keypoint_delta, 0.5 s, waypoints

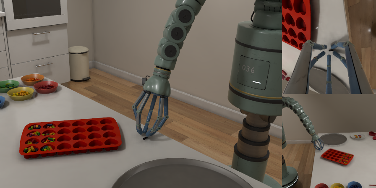R 27 544 969, -25 93 -27, 89 11 -44, 28, tips 0 -20 192, 19 -6 192, 12 16 192, -12 16 192, -19 -6 191. Camera 571, 1 38 92, 100 -2 0

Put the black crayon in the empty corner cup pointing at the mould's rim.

R496508486496500502504501498t500500500i500500500m500500500r500501500l499499500
